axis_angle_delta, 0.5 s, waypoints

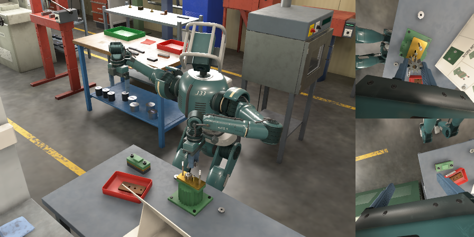R 308 -330 1165, 0 0 -100, 0 100 0, 110. L 405 244 1018, 0 0 -100, 99 16 0, 33. Base. Camera 1287 913 1867, -66 -57 -50, -65 76 0

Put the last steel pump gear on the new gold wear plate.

right position: 0.0 0.0 0.0
left position: 0.3 0.6 -4.0; rotation: 0.93 -0.36 0.04 0.2; gripper: 0.0
base: 0.0 0.0 0.0
